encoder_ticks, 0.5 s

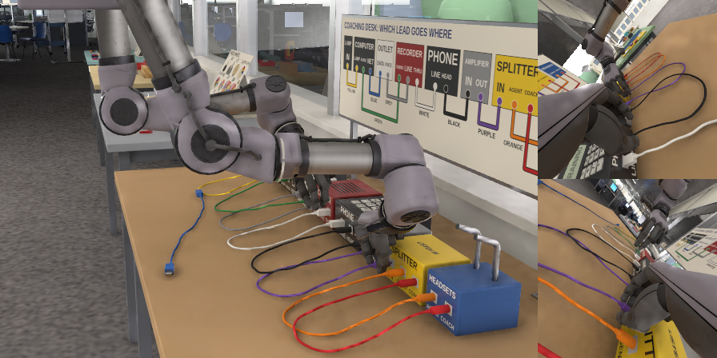R joints 16 -1 70 50 -82 -102, 480 -107 841, 17 24 -96, -8 97 22, 17, tips 15 30 124, 22 62 125, 5 63 125, -11 40 64, -27 38 57. L joints -2 -4 102 44 -80 -83, 423 106 894, 23 -18 -96, -18 96 -23, 29, tips 15 -25 125, 22 -69 125, 5 -69 125, -11 -40 66, -27 -38 60. Torso joints 603. Base. Camera 46 -1149 1291, 21 94 -26, 98 -22 0
2232,2036,2849,2619,1111,885,17,15,30,124,22,62,125,5,63,125,-11,40,64,-27,38,57,2022,2004,3212,2543,1134,1106,29,15,-25,125,22,-69,125,5,-69,125,-11,-40,66,-27,-38,60,603,0,0,2048

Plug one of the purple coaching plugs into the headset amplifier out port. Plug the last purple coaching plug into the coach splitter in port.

2232,2036,2849,2619,1111,885,8,15,35,124,22,58,125,5,59,125,-11,40,66,-27,38,58,2022,2004,3212,2543,1134,1106,29,15,-25,125,22,-69,125,5,-68,125,-11,-40,66,-27,-38,59,603,0,0,2048
